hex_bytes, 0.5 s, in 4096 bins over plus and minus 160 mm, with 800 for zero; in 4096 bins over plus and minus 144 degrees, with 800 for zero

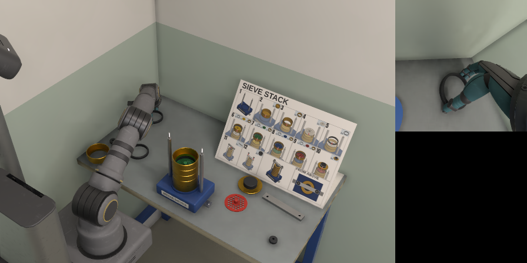R -164 1195 1487, 0 100 0, 8 0 100, 70, tips 12 -8 104, 18 74 105, 3 76 105. Base. Camera 1207, 1 65 76, 100 -1 0

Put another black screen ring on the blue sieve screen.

8067F57298008008005118007EB800800800800800800800800800800
